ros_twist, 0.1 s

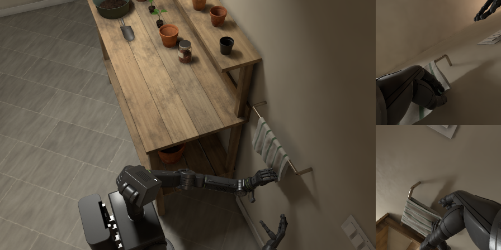R 588 -194 108, 9 96 26, 100 -9 0, 81, tips 13 -10 103, 18 89 104, 3 90 105, -11 90 102, -24 88 86. L 730 8 39, 92 -29 25, 28 7 -96, 4, tips 13 -28 105, 17 -47 106, 3 -41 106, -10 -45 102, -23 -73 92. Camera 22 -661 1623, 22 56 -80, 93 -36 0

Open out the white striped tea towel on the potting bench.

right_twist: {linear: {x: 0.000, y: 0.000, z: 0.000}, angular: {x: 0.00, y: 0.00, z: 0.00}}
right_gripper: {position: 0.081}
right_thumb: {thumb_x: 0.000, thumb_y: 0.000, thumb_z: 0.000}
right_index: {index_x: 0.000, index_y: 0.000, index_z: 0.000}
right_middle: {middle_x: 0.000, middle_y: 0.000, middle_z: 0.000}
right_ring: {ring_x: 0.000, ring_y: 0.000, ring_z: 0.000}
right_little: {little_x: 0.000, little_y: 0.000, little_z: 0.000}
left_twist: {linear: {x: 0.000, y: 0.000, z: 0.000}, angular: {x: 0.00, y: 0.00, z: 0.00}}
left_gripper: {position: 0.000}
left_thumb: {thumb_x: 0.000, thumb_y: -0.012, thumb_z: 0.000}
left_index: {index_x: 0.000, index_y: 0.025, index_z: 0.000}
left_middle: {middle_x: 0.000, middle_y: 0.000, middle_z: 0.000}
left_ring: {ring_x: 0.000, ring_y: 0.009, ring_z: 0.004}
left_little: {little_x: 0.000, little_y: 0.000, little_z: 0.000}
